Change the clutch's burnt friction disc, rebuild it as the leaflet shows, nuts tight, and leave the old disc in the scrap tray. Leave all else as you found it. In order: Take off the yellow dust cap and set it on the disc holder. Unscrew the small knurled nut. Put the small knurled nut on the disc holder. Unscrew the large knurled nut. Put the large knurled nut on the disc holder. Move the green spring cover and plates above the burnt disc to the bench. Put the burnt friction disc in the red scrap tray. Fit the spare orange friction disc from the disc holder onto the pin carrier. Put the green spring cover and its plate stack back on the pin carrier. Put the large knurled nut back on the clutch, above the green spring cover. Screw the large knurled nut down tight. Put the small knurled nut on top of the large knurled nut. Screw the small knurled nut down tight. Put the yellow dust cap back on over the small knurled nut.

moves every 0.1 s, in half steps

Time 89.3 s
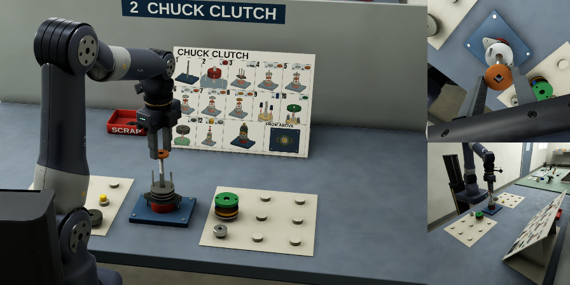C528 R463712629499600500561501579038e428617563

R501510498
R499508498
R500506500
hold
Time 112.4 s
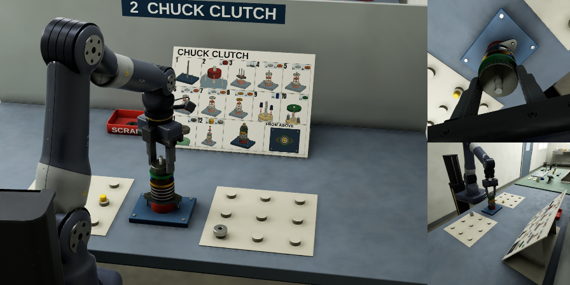C528 R463722629499600500575500433051e430618567

R502502499500602500500
R502502499500604500500
R502502499500604500500
R501502498500602500500
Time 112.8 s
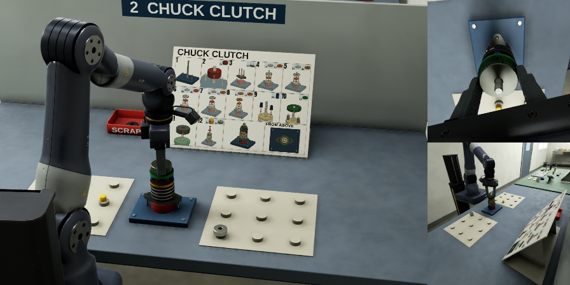C528 R463722629499600499495499400051e430619567

R501500498500602500500
R501500498500604500500
R501500498500602500500
R501500498500604500500
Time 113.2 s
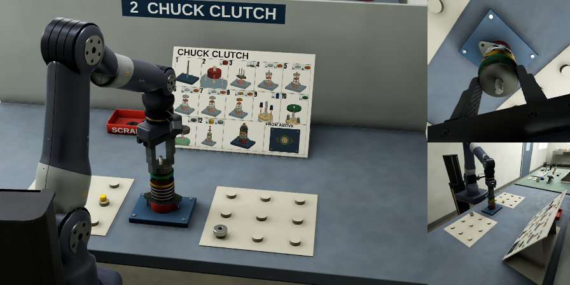C528 R463722629499600500426499433051e430618567

R501500498500602500500
R501500498500602500500
R501500498500604500500
R501502498500598500510
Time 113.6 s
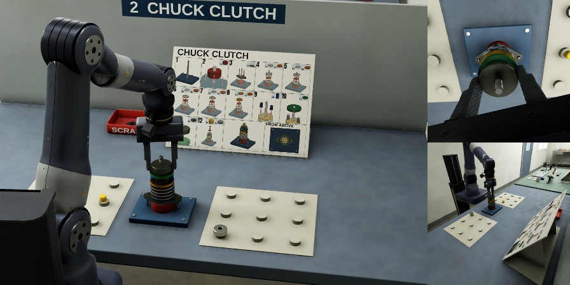C528 R463722629499600500400499504051e430618567

R501502498500562500508
hold
R500498500
hold
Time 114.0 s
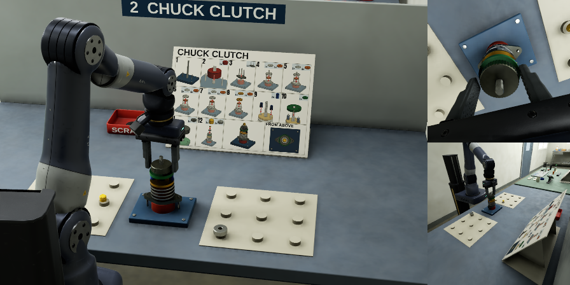C528 R463722629499600500405499531059e430619567

hold
R500500500
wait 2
R499500498500454500500
R499500498500408500500
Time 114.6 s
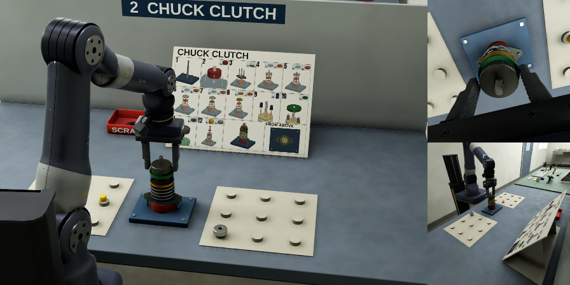C528 R463722629499600500401499517059e430619567

R500498500500392500500
R500498500500392500500
R500500500500390500500
R499500498500390500500
